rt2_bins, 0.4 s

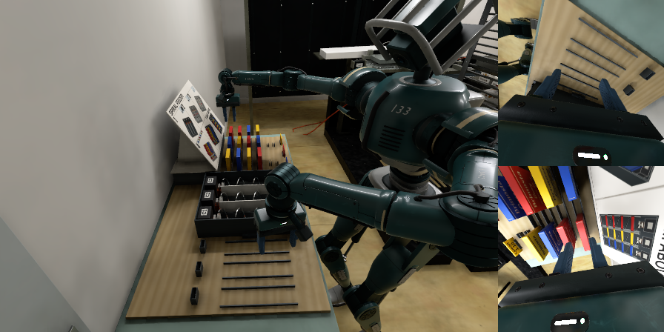R 483 -603 167, -1 0 -100, 96 -27 -1, 31. L 497 186 148, 3 -6 -100, 100 4 3, 72. Base. Camera 640 605 678, -16 -82 -55, -97 22 -5

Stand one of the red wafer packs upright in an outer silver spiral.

0 128 122 114 129 127 133 183 128 128 128 128 128 128 89 128 128 128
